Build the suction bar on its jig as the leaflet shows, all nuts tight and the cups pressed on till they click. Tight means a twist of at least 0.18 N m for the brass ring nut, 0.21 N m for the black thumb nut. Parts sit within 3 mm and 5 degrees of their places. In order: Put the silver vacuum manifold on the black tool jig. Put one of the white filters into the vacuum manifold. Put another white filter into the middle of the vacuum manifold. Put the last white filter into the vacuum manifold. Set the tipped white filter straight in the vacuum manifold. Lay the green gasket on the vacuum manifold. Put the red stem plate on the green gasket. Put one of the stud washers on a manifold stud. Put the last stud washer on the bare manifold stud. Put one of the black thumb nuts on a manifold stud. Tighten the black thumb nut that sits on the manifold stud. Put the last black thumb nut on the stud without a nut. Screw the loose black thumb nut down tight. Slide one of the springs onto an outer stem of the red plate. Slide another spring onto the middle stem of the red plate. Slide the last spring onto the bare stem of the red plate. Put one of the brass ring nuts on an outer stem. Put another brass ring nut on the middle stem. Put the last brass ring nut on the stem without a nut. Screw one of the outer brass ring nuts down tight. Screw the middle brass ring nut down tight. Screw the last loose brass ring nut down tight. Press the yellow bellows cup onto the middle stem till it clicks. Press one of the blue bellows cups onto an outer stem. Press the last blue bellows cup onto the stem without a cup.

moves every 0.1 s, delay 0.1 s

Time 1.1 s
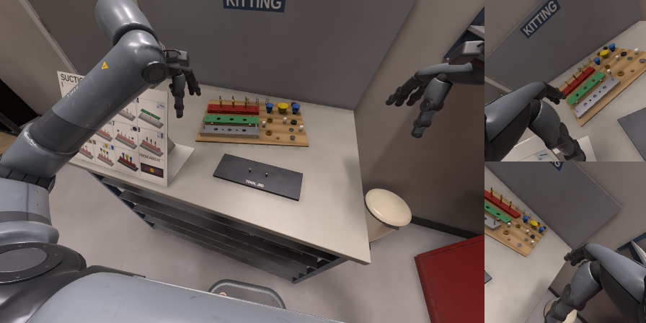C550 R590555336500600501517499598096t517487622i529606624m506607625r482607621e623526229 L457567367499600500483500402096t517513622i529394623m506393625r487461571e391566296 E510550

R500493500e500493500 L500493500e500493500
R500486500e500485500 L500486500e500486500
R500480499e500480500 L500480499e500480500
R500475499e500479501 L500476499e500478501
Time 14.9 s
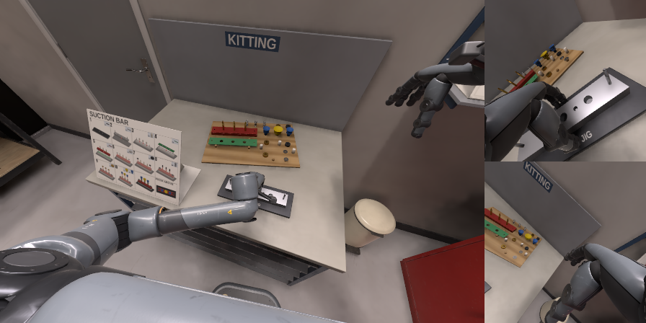C550 R590555336500600501517499598096t517487622i529606623m506607625r482607621e623526229 L511654341499600499468499405065t517493624i527413625m506410625r487459565e418605287 E510550

Lm500499500
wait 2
L500501501
Lm500501500
Lm500499500
Lm500499500
hold
Lm500500501
L499494500
L499483500501500500500
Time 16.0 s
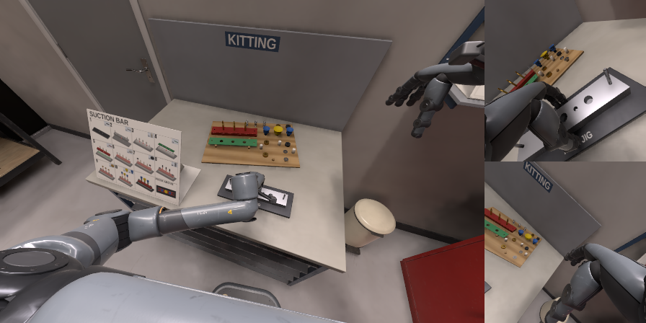C550 R590555336500600501517499598096t517487622i529606623m506607625r482607621e622526229 L511654342499600499468499405064t517492624i527414625m506410624r487460566e418606287 E510550

L499478503t499495500i499506500m500506500
L497482507501500500500t499489500i499511500m500511500
L493485515t500489500i499512500m500512500e496491509
L488485524t500490500i499512500m500512500e494488512
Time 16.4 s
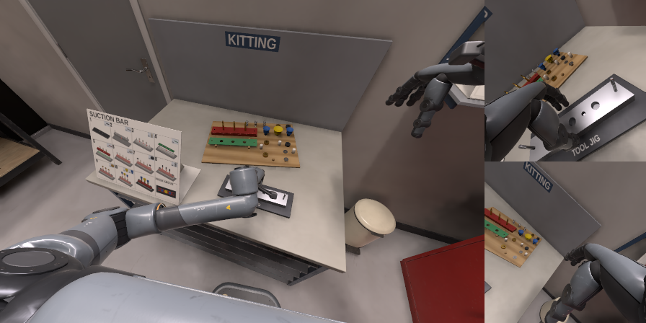C550 R590555336500600501517499598096t517487622i529606623m506607625r482607621e622526229 L510646343499600500468500405054t517488624i527419625m506415625r487460566e417604289 E510550

L484486533t500491500i500505500m500512500e493487512
L482490538t500496500i500505500m500506500e494487511
L481494539t500497500m500505500e495488510
L482500537m500503499e497490509
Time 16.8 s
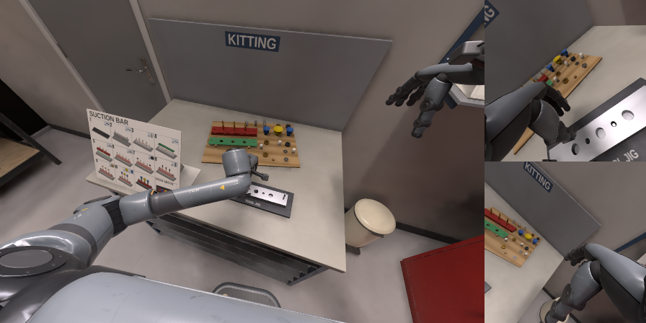C550 R590555336500600501517499598096t517487622i529606623m506607625r482607621e623526229 L503641359499600500468500405030t517477624i526430625m506430625r487460566e414597295 E510550

L485504531t501490498i500505499m500507498r500500499
L489506522t500498499i500502499m500502499r500500501
L493506512i500499500m500499500
L497503504t499503501i500498501r500500501
